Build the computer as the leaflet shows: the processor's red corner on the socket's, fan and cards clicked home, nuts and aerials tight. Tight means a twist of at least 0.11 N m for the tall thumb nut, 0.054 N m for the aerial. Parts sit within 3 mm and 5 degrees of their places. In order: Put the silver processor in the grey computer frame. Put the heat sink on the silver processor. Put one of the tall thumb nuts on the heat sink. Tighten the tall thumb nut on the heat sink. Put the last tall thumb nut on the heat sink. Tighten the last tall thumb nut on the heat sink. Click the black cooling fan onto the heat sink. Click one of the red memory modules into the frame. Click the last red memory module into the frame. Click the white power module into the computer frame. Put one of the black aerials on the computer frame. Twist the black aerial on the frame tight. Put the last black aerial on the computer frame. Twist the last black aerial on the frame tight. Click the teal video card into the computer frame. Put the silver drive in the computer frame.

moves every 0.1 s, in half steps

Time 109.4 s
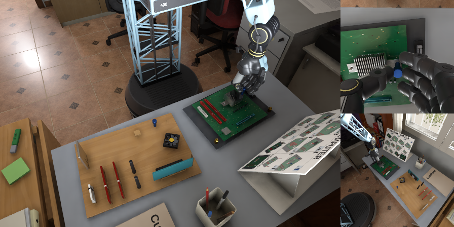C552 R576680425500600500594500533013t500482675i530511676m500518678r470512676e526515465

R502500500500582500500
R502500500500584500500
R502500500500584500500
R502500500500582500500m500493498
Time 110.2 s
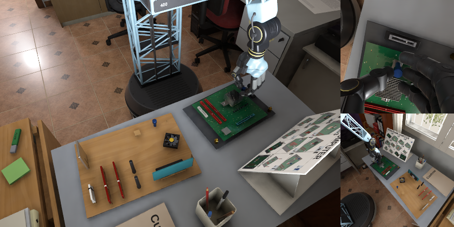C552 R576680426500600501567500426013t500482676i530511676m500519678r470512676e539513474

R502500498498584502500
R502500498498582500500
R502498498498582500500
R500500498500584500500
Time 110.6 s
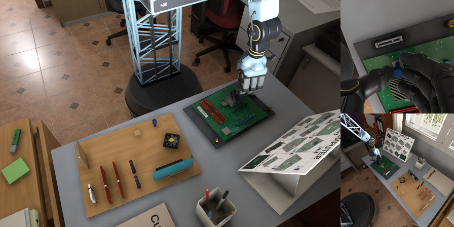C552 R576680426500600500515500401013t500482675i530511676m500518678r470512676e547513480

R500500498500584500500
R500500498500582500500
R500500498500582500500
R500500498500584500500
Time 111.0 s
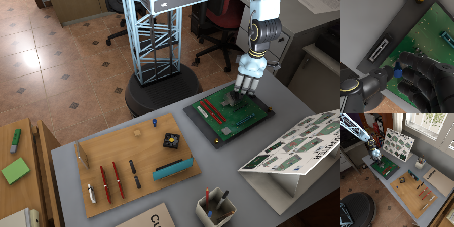C552 R577680426500600500458501409013t500482675i530511676m500519678r470512676e554514485

R500500498500584500500t500508497r500499500
R500500498500582502500
R500500498500582502500
R498500498498582500500
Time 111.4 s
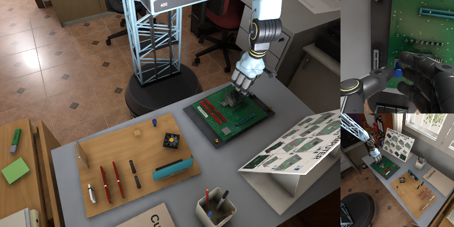C552 R577680425500600501414500448013t500482675i530511676m500519678r470511676e561516490

R498500498498582500500i500499500m500492497
R498500498500582500500
R500500498500582500500e543522531
R498500498500582500500
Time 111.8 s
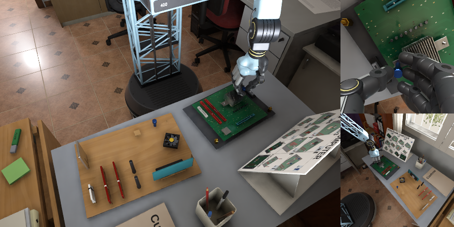C552 R577680425501600500400501497013t500482675i530511676m500519678r470511676e568519495

R498500500500582502500
R498500500500580502500
R498500502500578500500
R498500502500572500500
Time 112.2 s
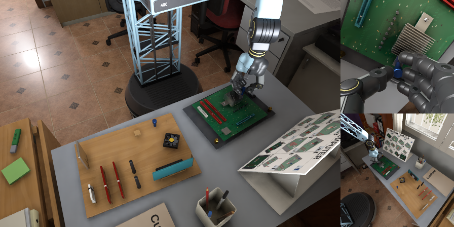C552 R577680425500600500414500552013t500482675i530511676m500519678r470511676e576524501

R498500502500556500500
R500500502500536500500
R500500502500516500500
hold
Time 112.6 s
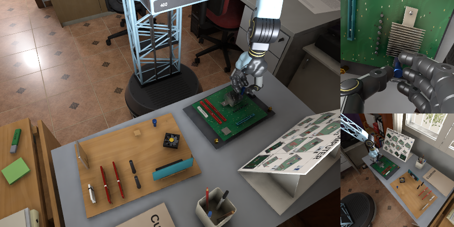C552 R577680425500600500433500574013t500482675i530511676m500519678r470511676e579526504

R498500502500500500500
hold
Rt500506498m500494498
R500498502t500502499m500498499
R498496502t500499500m500501500
R498496502i500501500r500501500
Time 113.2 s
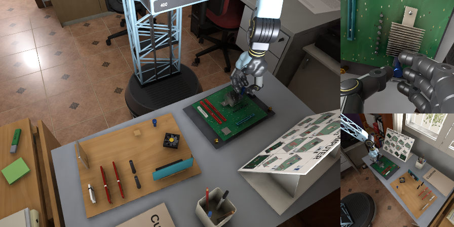C552 R577680425500600500433500575015t500481676i530511676m500519678r470511676e579526504

R500496500500498500500i500502500m500501500r500502500
R500498500500486500500t500500499m500501500
R500498500500468500500t500498499i500504500m500503500r500504500
R498500500500440500500t500494500i500508501m500505500r500508501
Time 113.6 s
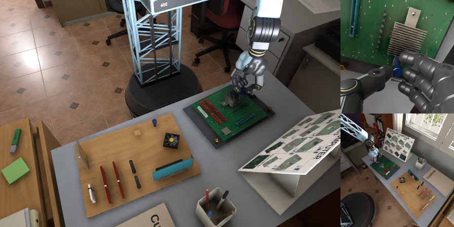C552 R577679425500600500426500567018t500480675i530513676m500521678r470513676e577524503

R498500500500416500500t500493500i500509501m500503500r500508501
R498500500500404500500t500496500i500507501m500501500r500506501
R500498500500400500500t500499500i500504501m500499500r500504501
R500500502500396500500
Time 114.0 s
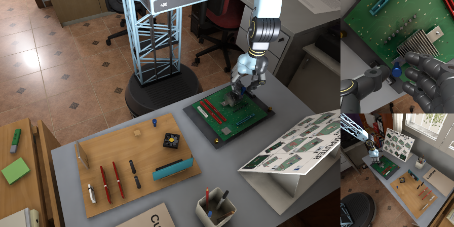C552 R576680425500600500400500510026t500474675i530522677m500524678r470521677e570520497

R500498500500394500500
R500500500500394500500
R500500500500394500500i500501500
R500500500500394500500
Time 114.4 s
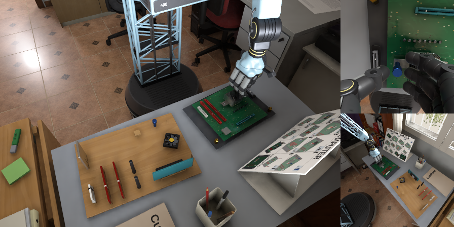C552 R577680425500600500421500439025t500475675i530522678m500523678r470523678e561516490

R500500500502394500500
R500498500502392500500
R500500500500392500500
R500500500500394498500
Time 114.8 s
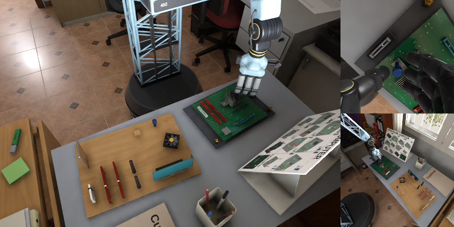C552 R577680425500600500486500401025t500475675i530523678m500523678r470523678e552513484

R500500500502394498500
R498498498502394500500e459496471
R498498498500394500500
R500500500500394500500
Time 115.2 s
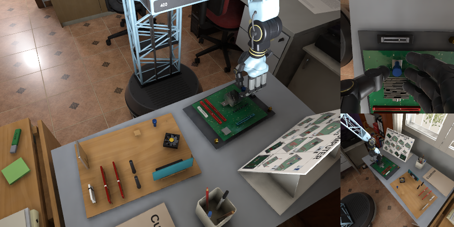C552 R577679425500600500558500418025t500475675i530523678m500523678r470523678e543513478

R498500500500394500500
R498500500500394500500
R500498500500394500500
R500500500502394500500
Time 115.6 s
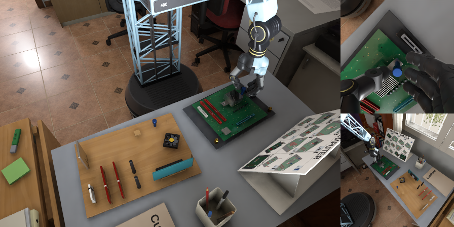C552 R576679425500600500598500481025t500475675i530523678m500523678r470523678e534513471

R500500500502394500500
R500500500500394500500
R500500500500394500500
R500500500502394500500
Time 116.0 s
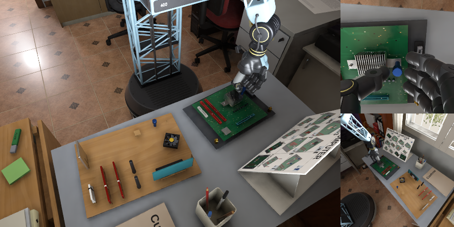C552 R577679425499600500589501546025t500475675i530523678m500523678r470523678e525514465

R500500500502394500500
R498500500500392498500
R500500502500392498500
R498502500500394500500
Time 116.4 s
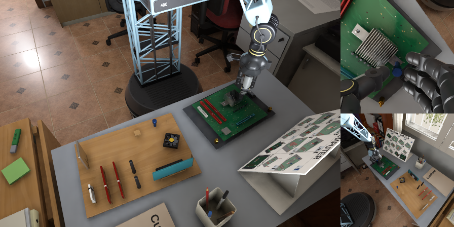C552 R576679425500600500523500597025t500475675i530523678m500523678r470523678e515518458

R500500498500394500500
R500500500500398500500
R500500500500404500500
R500500502500424500500
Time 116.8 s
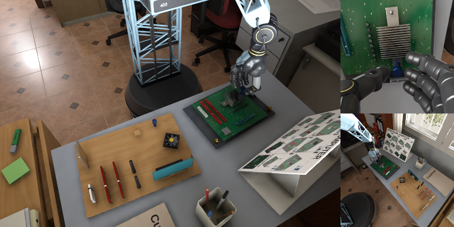C552 R576679425500600500453500588025t500475675i530523678m500523678r470523678e506523452

R502500502502448500500
R500500500500474500500
hold
R500500500
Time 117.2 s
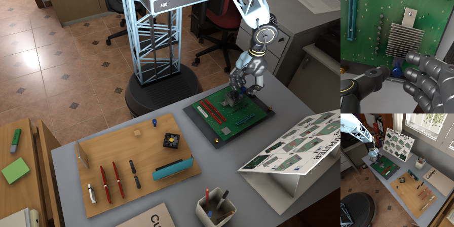C552 R576679425499600500433500574025t500475675i530523678m500523678r470523678e503525450

hold
R500500500i500499500m500498500r500499500
R500502502t500504500i500496500m500495500r500495500
R500504502m500495500
R500504500i500495500m500495500r500495500
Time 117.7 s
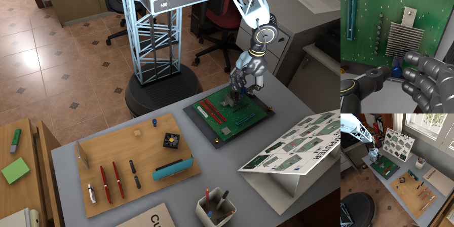C552 R577680425500600499433500574019t500477675i530520678m500519678r470519678e503525450

Rt500504501i500495500m500496500r500496500
Rm500499500
Rt500504500
Rt500502499m500497499
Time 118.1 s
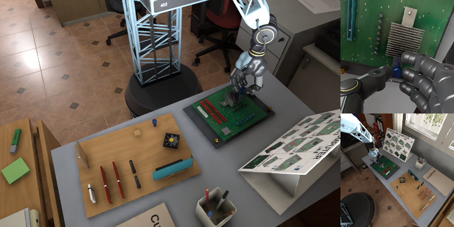C552 R577680425500600499433500574015t500480676i530516678m500519679r470515678e503525450

Rt500505497i500498499m500494498r500498499
R500500500502502500500t500508496i500497498m500492497r500496498
R500500500500510500500t500507497
R498500500500522500500t500508497i500497499m500492497r500497499
R500500502500542500500m500492498
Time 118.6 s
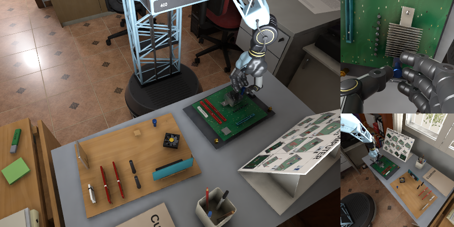C552 R577680425500600500439500579013t500481675i530513676m500518678r470512676e504524450

R498500502500560500500
R498498502500574500500
R500498500500580500500
R500500500500584500500
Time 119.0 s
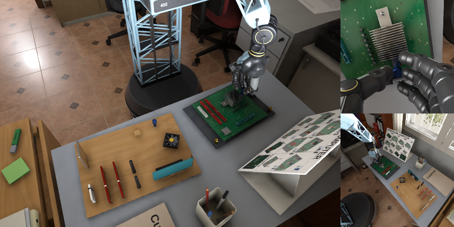C552 R576680425500600500483500598013t500481675i530511676m500518679r470511676e509521454

R500500500500584500500m500492497
R500500502498582500500
R498500500500582500500
R500498500500582500500
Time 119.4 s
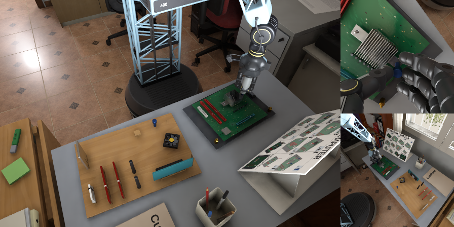C552 R576680425500600500541500591013t500481675i530511676m500518678r470511676e517517459

R500498500500582500500
R500498502500582500500
R500500502500582502500
R502500500500582502500m500491497
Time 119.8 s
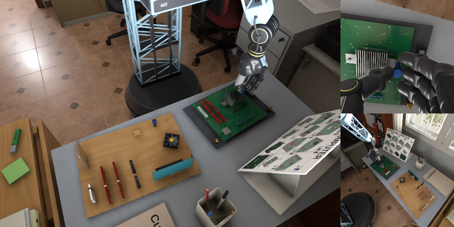C552 R576680425500600500585500553013t500482675i530511676m500518679r470511676e524515464

R502500500500580500500
R500500500500582500500
R500500500500582500500
R502500500500582500500
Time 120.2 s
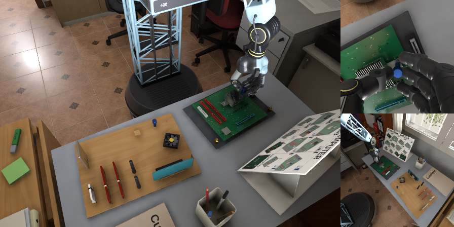C552 R576680425500600501600500505013t500482675i530511676m500518679r470511676e531514469

R500498500498582500500
R500498500500582502500
R500500500500580502500
R500500500500582500500
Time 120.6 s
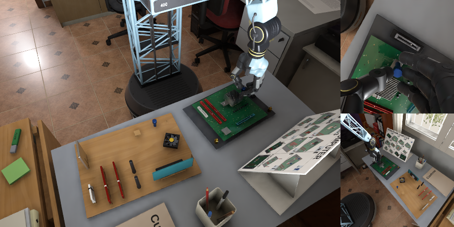C552 R576680425500600500582500443013t500482675i530511676m500518679r470511676e538513474

R500498500500582500500
R500500500500582500500
R500500500500582500500
R500498500500582502500
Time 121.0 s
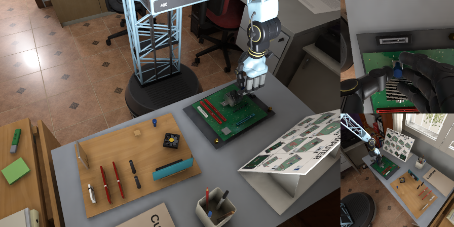C552 R576680426501600500537500407013t500482675i530511676m500518679r470511676e545513478

R500500500500582502500
R500500498500580500500
R500498498498582500500
R500500498500582500500
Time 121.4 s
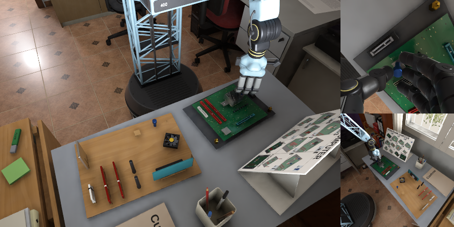C552 R576680425500600500479500402013t500481675i530511676m500518679r470511676e552514484

R500500500500582500500
R498500500500582500500t500507498
R498500500500582502500
R500500500500580502500
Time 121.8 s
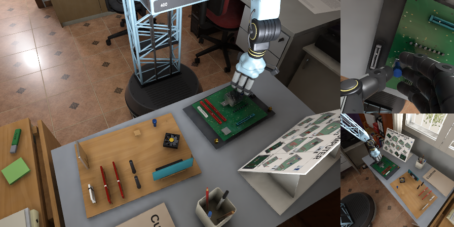C552 R576680426500600500429500430013t500481675i530511676m500518679r470511676e559516489

R498500500500580500500
R498500500500582500500
R498500500500582500500
R498500500500582502500m500491497r500499500e543520533
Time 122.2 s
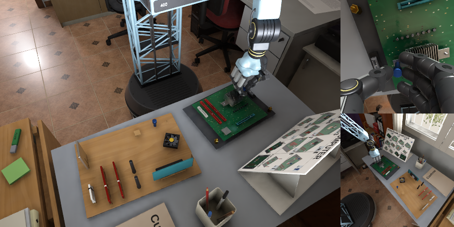C552 R577680425501600500402501481013t500481676i530511676m500518679r470511676e566518494

R498500500500582502500
R498500500500582500500t500508497
R498498500498582500500
R498500500500578500500
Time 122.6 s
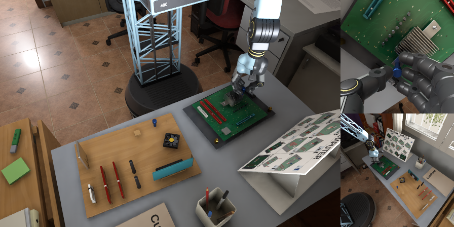C552 R576680425501600500408501538013t500481676i530511676m500517679r470510676e573522500

R500500500500574502500
R500500500500556500500
R498500500500538500500
R498500500500518500500
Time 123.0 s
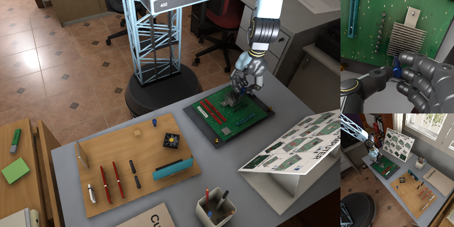C552 R576680425500600500431500573013t500481676i530511676m500518679r470510676e578525503

hold
R498500500500500500500
R498500500
Rt500506497m500492497
R500498500t500502499m500497499
R500496500t500499500m500501500
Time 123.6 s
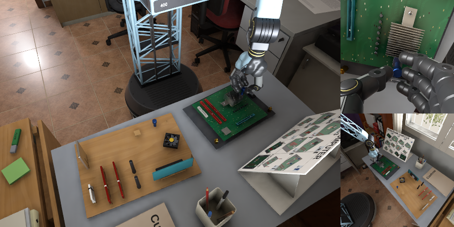C552 R576680425500600500433500574013t500481675i530511676m500518679r470510676e579526503

Ri500501500r500501500
R500496500t500499500i500502500m500501500r500502500
R500498500500488500500t500499500
R500498500500472500500t500497500i500503500m500502500r500503500
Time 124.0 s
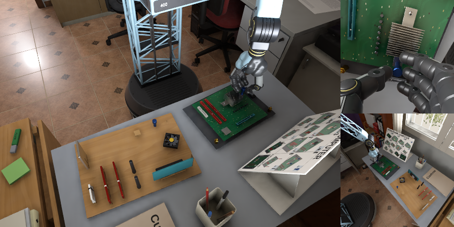C552 R577679425500600500431500572017t500479676i530513676m500520679r470511676e578525504

R500500500500444500500t500495500i500507501m500505500r500508501e484488486
R500500500500418500500t500496500i500508501m500504499r500509501
R500500500500402500500i500507501m500502499r500508501
R498498500500396500500i500504501r500505501
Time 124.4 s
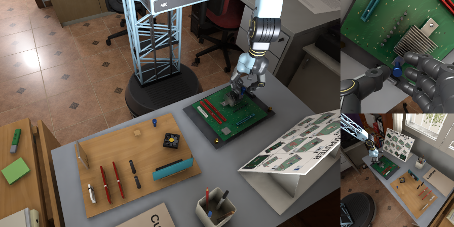C552 R577680425500600500404500529025t500475676i530520677m500523678r470520677e573522499

R498500500500394500500
R500500500500392500500
R500500500500392500500i500501501
R500498500500392498500
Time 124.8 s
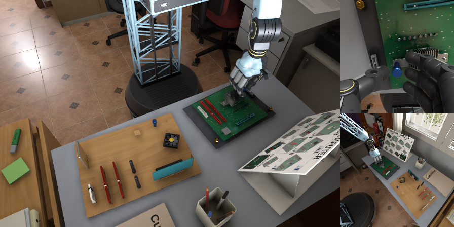C552 R576680425500600500411499454025t500475676i530522678m500523678r470522678e564517493

R500498500500394500500
R500500498500394500500
R502500500502394500500
R498500500502394500500
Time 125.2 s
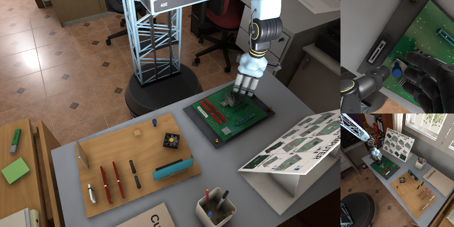C552 R577680425500600500467500406025t500475676i530523678m500523678r470522678e554514486

R498500500502394500500
R500500502500394500500
R500500500500394498500
R500498500500394498500
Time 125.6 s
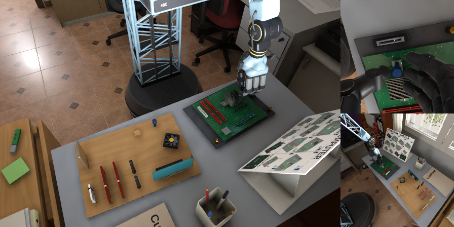C552 R577680425500600500532500405025t500475676i530523678m500523678r470522678e545513479

R498498500502394500500
R500498500502394500500
R500500500500394500500
R498502500500394500500
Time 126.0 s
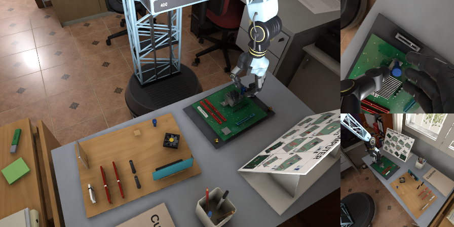C552 R577679425500600500593500462025t500475676i530523678m500523678r470522678e536513472

R500502502500392500500
R500500500500392500500
R500500500502394500500
R500500500502394500500e457510469
